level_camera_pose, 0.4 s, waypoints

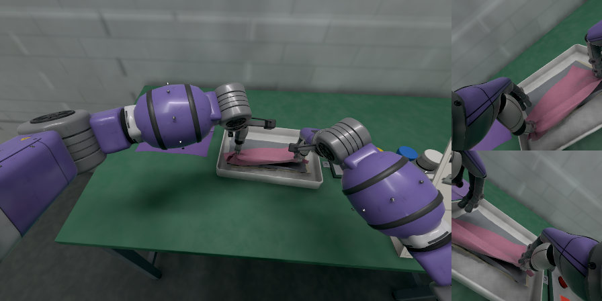R 219 474 372, 0 100 4, 15 -4 99, 0, tips 15 43 125, 25 49 125, 7 51 126, -10 43 55. L 39 458 406, -1 99 -10, -15 -11 -98, 30, tips 15 -24 124, 24 -69 126, 6 -69 126, -10 -40 66. Base. Head 12 50. Camera 540, 0 77 64, 100 0 0
R555619343500600504515496599000t500500500i500500500m500500500r500500500 L510614352499599490485489402030t500500500i500500500m500500500r500500500 B500500500 E500500

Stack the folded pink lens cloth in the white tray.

R555618343t507548470i490477487m497475483 L510614352499600491485491402030r500500499
